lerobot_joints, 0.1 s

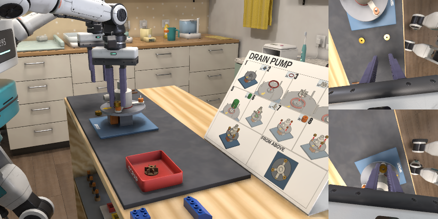R joints 123 17 -123 80 -54 78 147, 512 -103 114, 0 0 -100, -99 13 0, 22. L joints 121 32 -106 103 -64 86 -3, 426 126 137, 0 0 -100, -93 -36 0, 34. Torso joints 306. Camera 613 -1081 416, 4 95 -32, 100 -4 0
{"right_j1.pos": 123.2, "right_j2.pos": 17.1, "right_j3.pos": -122.5, "right_j4.pos": 79.8, "right_j5.pos": -54.1, "right_j6.pos": 77.6, "right_j7.pos": 147.1, "right_grip.pos": 17, "left_j1.pos": 121.1, "left_j2.pos": 32.4, "left_j3.pos": -105.9, "left_j4.pos": 102.6, "left_j5.pos": -64.3, "left_j6.pos": 86.4, "left_j7.pos": -3.3, "left_grip.pos": 27, "t1.pos": 305.8}

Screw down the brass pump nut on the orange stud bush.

{"right_j1.pos": 123.5, "right_j2.pos": 16.9, "right_j3.pos": -123.0, "right_j4.pos": 79.8, "right_j5.pos": -53.7, "right_j6.pos": 77.3, "right_j7.pos": 149.9, "right_grip.pos": 0, "left_j1.pos": 121.2, "left_j2.pos": 32.5, "left_j3.pos": -105.9, "left_j4.pos": 102.6, "left_j5.pos": -64.3, "left_j6.pos": 86.4, "left_j7.pos": -3.3, "left_grip.pos": 27, "t1.pos": 305.8}
